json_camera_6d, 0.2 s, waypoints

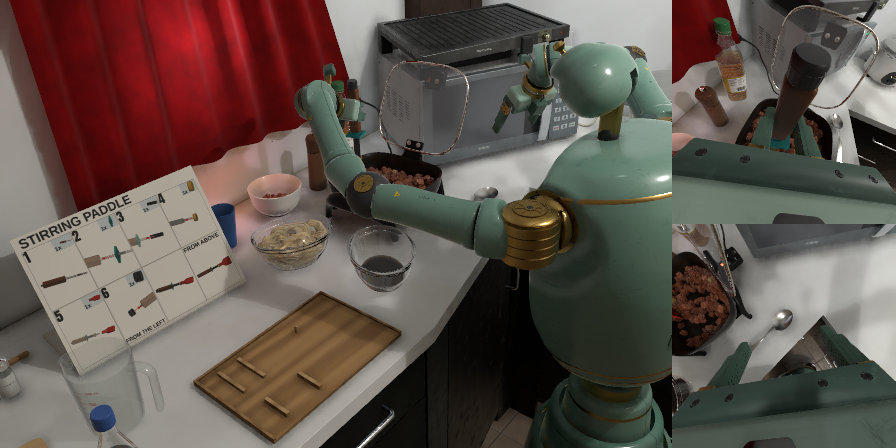R 445 -251 1640, -14 53 84, 91 -27 32, 98. L 47 -270 1641, 45 1 89, 88 18 -44, 26. Base. Camera 1801, -8 -86 -51
{"right": {"position": [0.445, -0.251, 1.640], "rotation": [-0.394, -0.805, 0.444, 0.908, -0.266, 0.324], "gripper": 0.098}, "left": {"position": [0.047, -0.270, 1.641], "rotation": [0.163, -0.984, -0.075, 0.880, 0.180, -0.440], "gripper": 0.026}, "base": [0.000, 0.000, 0.000]}

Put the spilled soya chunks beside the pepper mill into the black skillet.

{"right": {"position": [0.444, -0.251, 1.639], "rotation": [-0.393, -0.806, 0.443, 0.908, -0.266, 0.323], "gripper": 0.098}, "left": {"position": [0.074, -0.263, 1.624], "rotation": [0.210, -0.971, -0.110, 0.822, 0.237, -0.519], "gripper": 0.000}, "base": [0.000, 0.000, -0.001]}
